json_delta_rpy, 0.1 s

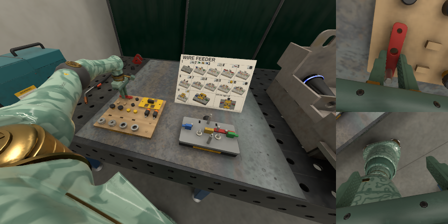R 335 -195 333, 0 0 -100, 0 -100 0, 110. L 490 648 44, 0 0 -100, -93 -36 0, 19. Base. Head 35 44. Camera 147 47 493, 59 41 -70, 57 -82 0

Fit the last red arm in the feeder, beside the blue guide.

{"left": {"position": {"x": -0.4, "y": -0.3, "z": 6.2}, "grip": 0.09}}
